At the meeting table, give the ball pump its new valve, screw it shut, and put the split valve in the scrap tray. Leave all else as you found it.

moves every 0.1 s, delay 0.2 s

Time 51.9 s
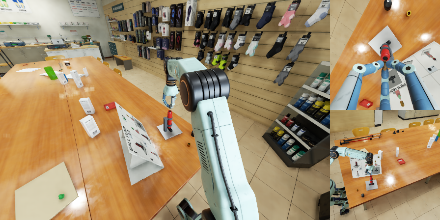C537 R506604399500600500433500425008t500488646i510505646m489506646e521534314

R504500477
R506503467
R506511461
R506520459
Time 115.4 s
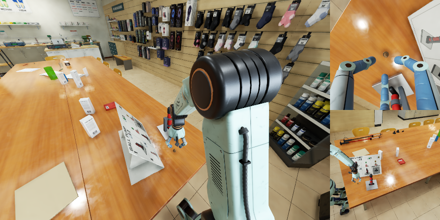C537 R514644353500600500417500555049t500468646i528516647m472516646e523520291

R499504499
R499509499
R499516500
R500521501
R500522501
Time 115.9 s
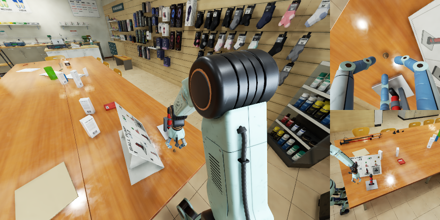C537 R513646353500600500417500555049t500468646i528516647m472516646e523521292

R500521500
R500517499
R500511499
R500506499
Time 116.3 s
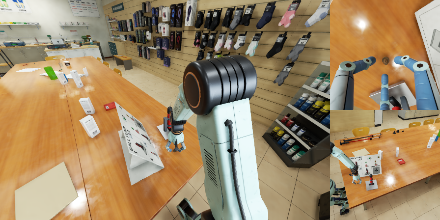C537 R513655353500600500417500555049t500468646i528516647m472516646e521525299

hold
hold
hold
Rt500504500i496498500m504498500
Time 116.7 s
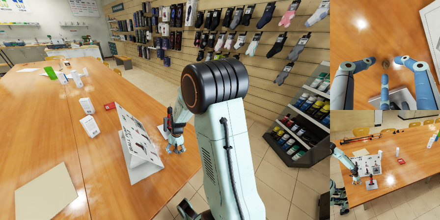C537 R513658353500600500417500555049t500468646i528516647m472516646e521526301

hold
Rt500504500i496498500
Rt500504500i496498500m504498500
Rt500504500i496498500m504498500
Rt500504500i496498500m504498500
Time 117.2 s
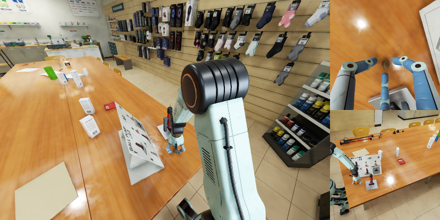C537 R513658353500600500417500555041t500472646i525514647m475514646e521526301

Rt500504500i496497500m504498500
Rt500504500i496497500m504498500
Rt500504500i496497500m504498500
Rt500504500i496498500m504498500
